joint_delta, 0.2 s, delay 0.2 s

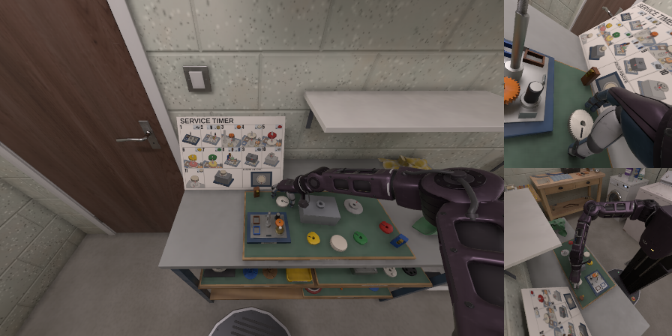R joints 91 25 -125 84 108 -20 -18, 531 -8 29, 0 0 -100, 42 91 0, 65, tips 13 0 104, 20 78 106, 5 78 105, -9 34 56, -18 32 50. Torso joints 712. Base. Camera 131 18 576, 69 17 -70, 23 -97 0

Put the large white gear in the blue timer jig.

R497499500498498503500492t500505500i500497499m500495500r500500499l501500499
